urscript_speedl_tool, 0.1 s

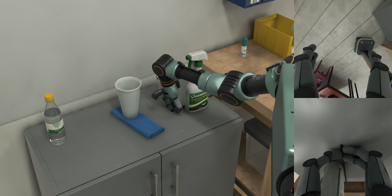R 89 977 1318, 20 98 8, -48 3 88, 1, tips 0 -11 130, 12 7 130, -12 7 130. L -145 519 150, 0 100 0, 26 0 97, 126, tips 0 75 145, 12 -74 147, -12 -74 147. Camera 979, -2 57 82, 100 3 0

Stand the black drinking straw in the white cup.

speedl(in_tool([0.096, 0.000, -0.021, -0.16, 0.05, 0.01]), a=5) # right
rq_move(255) # right
set_thumb([0.000, 0.000, 0.000]) # right
set_index([0.000, 0.000, 0.000]) # right
set_middle([0.000, 0.000, 0.000]) # right
speedl(in_tool([0.000, 0.000, 0.000, 0.00, 0.00, 0.00]), a=5) # left
rq_move(0) # left
set_thumb([0.000, 0.000, 0.000]) # left
set_index([0.000, 0.000, 0.000]) # left
set_middle([0.000, 0.000, 0.000]) # left
